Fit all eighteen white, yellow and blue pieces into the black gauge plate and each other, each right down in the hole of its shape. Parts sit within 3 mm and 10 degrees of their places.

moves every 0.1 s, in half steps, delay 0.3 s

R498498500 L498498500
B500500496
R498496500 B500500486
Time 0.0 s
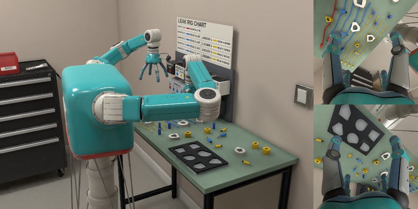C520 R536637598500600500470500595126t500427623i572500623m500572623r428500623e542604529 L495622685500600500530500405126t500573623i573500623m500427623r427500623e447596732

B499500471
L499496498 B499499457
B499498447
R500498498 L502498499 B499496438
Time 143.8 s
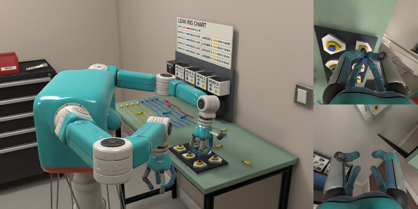C520 R499663494500600500598500519041t500472623i528500623m500527623r473500623e471600428 L541670561485598490492489401011t500510623i512500622m500486623r490500623e508615626

Li485497491m501521488r513496493
L496500499504498501500i485497491m501521488r513496493
L496502499506496501500i485497491m501521488r513496493
L497504497i485496491m501521488r513496493
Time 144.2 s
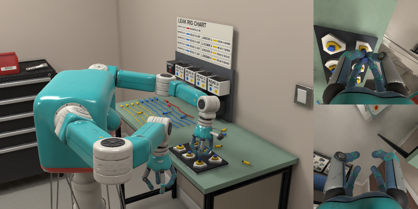C520 R499663494500600500598500519041t500472623i528500623m500527623r473500623e471600428 L541670561485598490492489401011t500510623i512500622m500486623r490500623e508615626

L498506500502500500500i485496491m501521487r513496493
L500508502i485496491m501521487r513496493
L500508500i485496491m501521487r513496493
L498508500t500490494i483496489m501522486r515496491
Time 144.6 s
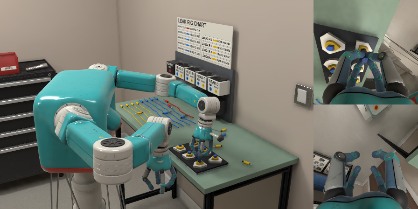C520 R499663494500600500598500519041t500472623i528500623m500527623r473500623e471600428 L541672561485599493494492401011t500510623i512500622m500486623r490500623e507615624

Lt500488493i481496488m501523486r517496490
Lt500487492i479496486m501525484r519496488
Li479496487m501525484r518496489
Li479496487m501525484r518496489
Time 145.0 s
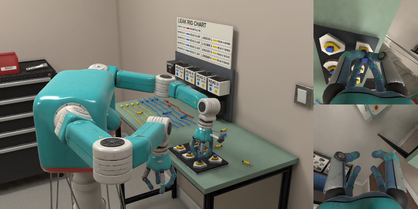C520 R499663494500600500598500519041t500472623i528500623m500527623r473500623e471600428 L541672561485599493493492401010t500510623i512500622m500486623r490500622e507616623

L498498500i479496487m502525484r518496489
L498492500i479496486m502525484r518496489
L498490500i479496486m502525484r518496489
L500488502t500492496i485496491m502519489r511496494
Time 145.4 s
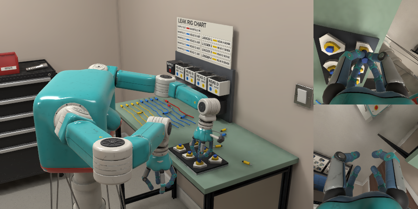C520 R499663494500600500598500519041t500472623i528500623m500527623r473500623e471600428 L541672561485599493493492401010t500510622i512500622m500486623r490500622e507615623

Li485496491m502519489r511496494
L498494500i484496491m502519489r511496494
L499496498i485496491m502522487r512496494
Li485496491m502522487r512495494
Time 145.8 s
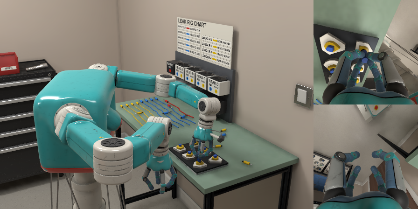C520 R499663494500600500598500519041t500472623i528500623m500527623r473500623e471600428 L541671561484599493493492401011t500510623i512500622m500486623r490500623e508615624

Li485496491m502522487r512495494
Li485496491m502521487r512495494
Li485496491m502521487r512495493
L498498500503500497500i485496491m502521487r512495493
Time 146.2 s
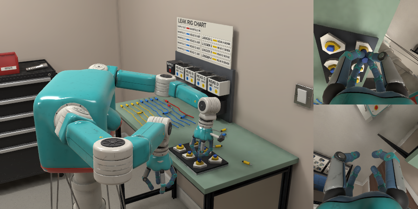C520 R499663494500600500598500519041t500472623i528500623m500527623r473500623e471600428 L541671561484599493493492401011t500510623i512500622m500486623r489500623e507615623

L499500498505500495500i485496491m502522487r512495493
L499502498i485496491m502522487r512495494
L499504498t500492496i485496491m502521487r512495494
L498508500i485495491m502521487r512495494
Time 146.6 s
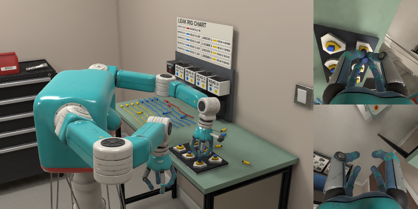C520 R499663494500600500598500519041t500472623i528500623m500527623r473500623e471600428 L541672560486599495493494400011t500510623i512500622m500486623r490500623e507615623

L498508501i485495491m502521487r512495494
Lt500490495i483495490m502522487r514495492
L498500500t500492496i485495491m502521487r512495493
Li485495492m502521488r512495494
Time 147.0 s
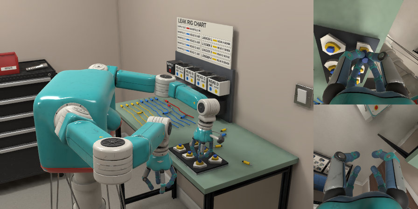C520 R499663494500600500598500519041t500472623i528500623m500527623r473500623e471600428 L541673560487599496493495400011t500511623i512500622m500486623r489500623e507615622

Li485495491m502521488r512495494
Lt500494497i488497494m501516492r509497496
L498502500t500498499i496499498m500506497r503499498
L498508500t500501500i501500500m500499500r499500500
L500508500t500502500i502500500m500498500r498500500
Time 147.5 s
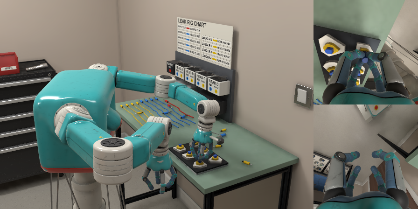C520 R499663494500600500598500519041t500472623i528500623m500527623r473500623e471600428 L541674560487599496493495400011t500511623i512500622m500486623r489500623e507616622

L500502500t500503500i503500500m500497500r497500500
Lt500504500i504500500m500497500r496500500
Lt500507500i507500500m500494499r493500499
L498488500i504500501m500497500r494500500
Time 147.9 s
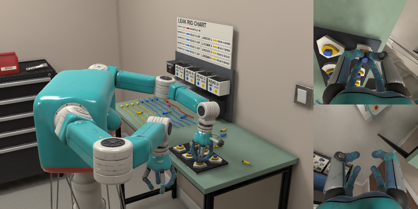C520 R499663494500600500598500519041t500472623i528500623m500527623r473500623e471600428 L541676560486599496493495400016t500513623i515500622m500483624r487500623e507617622

L498472500500500498500
L498438501504500491500
L496412501506500483500
L496412501507500481500
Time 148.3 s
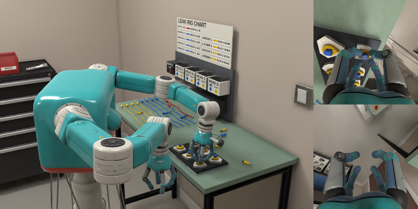C520 R499663494500600500598500519041t500472623i528500623m500527623r473500623e471600428 L541674560487599496493495400026t500519623i520500623m500480623r481500623e507615622

L496430499506500485500
L498458500
L498484500
hold
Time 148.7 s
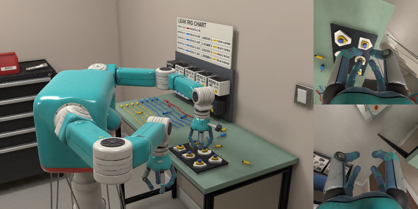C520 R499663494500600500598500519041t500472623i528500623m500527623r473500623e471600428 L541657561499600500493500400027t500520623i520500623m500480623r481500623e508605625

hold
hold
hold
hold
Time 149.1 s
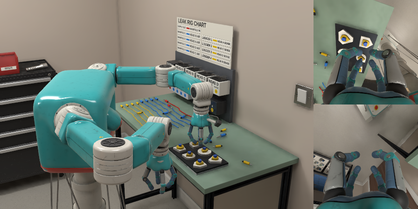C520 R499663494500600500598500519041t500472623i528500623m500527623r473500623e471600428 L541656560500600500493500400027t500520623i520500623m500480623r481500623e508604625

hold
hold
hold
hold
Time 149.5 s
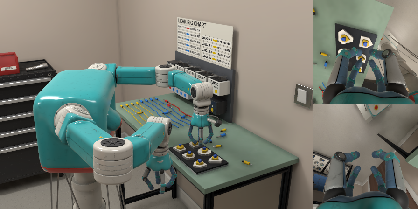C520 R499663494500600500598500519041t500472623i528500623m500527623r473500623e471600428 L541656560500600500493500400027t500520623i520500623m500480623r481500623e508604625

hold
hold
hold
hold
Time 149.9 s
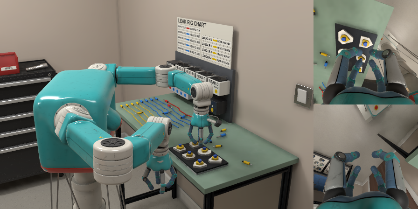C520 R499663494500600500598500519041t500472623i528500623m500527623r473500623e471600428 L541656560500600500493500400027t500520623i520500623m500480623r481500623e508604625

done
